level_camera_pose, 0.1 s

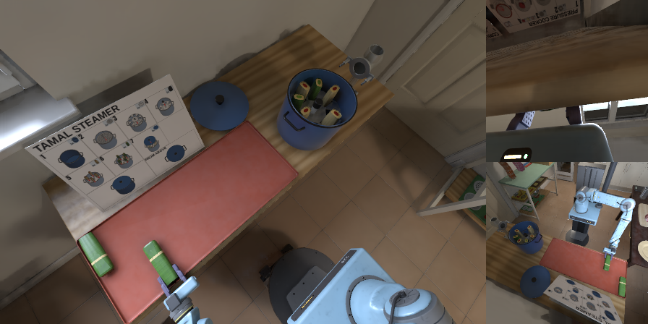R -182 814 -77, -65 13 75, -76 0 -65, 42. Base. Camera 1655, 8 93 37, 100 -8 0
R455704231435513575424500435042 B500500500

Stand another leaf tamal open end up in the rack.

R455703231435514575425500434033
